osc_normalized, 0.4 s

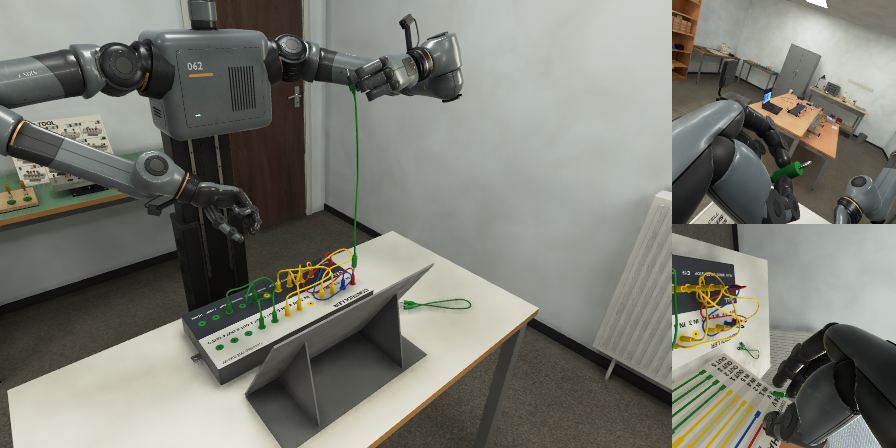R 383 -104 333, 70 24 -67, -33 94 0, 25, tips 17 26 123, 25 67 125, 6 67 124, -13 40 67. L 495 90 636, -59 -66 -46, -68 72 -17, 1, tips 17 -33 108, 25 -55 109, 6 -45 66, -13 -42 58. Base. Camera 1104 -448 763, -68 57 -46, 63 77 2

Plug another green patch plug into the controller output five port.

[0.000, 0.000, 0.000, 0.000, 0.000, 0.000, 0.48, 0.000, 0.000, 0.000, 0.000, 0.000, 0.000, 0.000, 0.000, 0.000, 0.000, 0.000, 0.000, 0.012, -0.328, 0.048, 0.002, -0.006, -0.062, 1.00, 0.000, 0.000, 0.000, 0.000, 0.000, 0.000, 0.000, 0.000, 0.000, 0.000, 0.000, 0.000, 0.000, 0.000, 0.000]
